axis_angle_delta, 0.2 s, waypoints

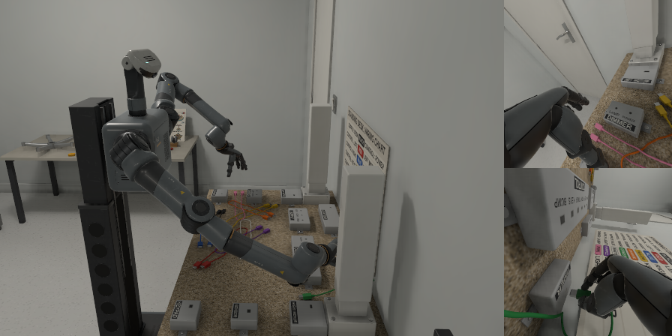R 788 -270 80, 86 6 -51, 3 99 17, 2, tips 18 33 124, 25 58 124, 6 45 63, -14 43 56. L 370 411 147, 10 -6 -99, -56 -83 -1, 96, tips 17 13 122, 29 -106 123, 6 -107 125, -18 -107 121. Base. Camera 497 -1399 808, -3 94 -34, 100 3 0

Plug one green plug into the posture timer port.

right position: 0.0 0.1 -0.5; rotation: 0.03 -0.59 -0.81 1.8; gripper: 0.0; thumb: 0.4 1.9 -0.7; index: -0.1 -1.9 -0.8; middle: 0.0 0.0 0.0; ring: 0.0 -0.1 0.0
left position: 0.0 0.0 0.0
base: 0.0 0.0 0.0
